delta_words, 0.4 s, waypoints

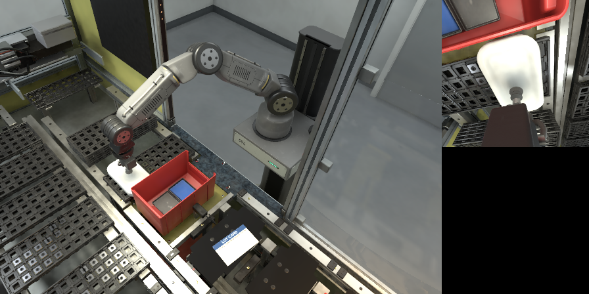R -280 865 658, 0 100 0, -71 0 -71, 40. Base. Camera 922, 3 74 67, 100 -4 0

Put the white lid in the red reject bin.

R right 1 down 6 near 1 tipaway 0 close 40 B500500500
